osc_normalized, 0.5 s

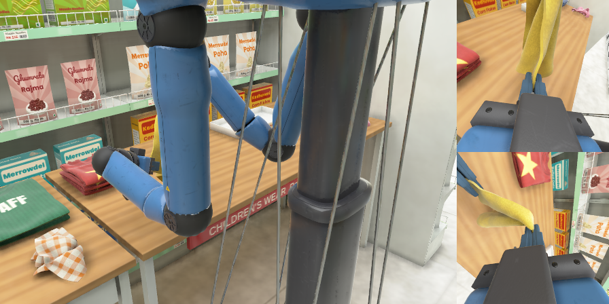R 507 -52 1099, 67 0 -74, 74 1 67, 4. L 469 46 950, 36 -82 -45, -91 -42 3, 8. Base. Camera -467 606 1454, 67 -63 -40, -69 -72 -1

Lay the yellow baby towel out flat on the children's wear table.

[0.000, 0.000, 0.000, 0.000, 0.000, 0.000, 0.97, 0.022, 0.152, 0.129, 0.314, -0.108, 0.012, 0.85, 0.000, 0.000, 0.000]
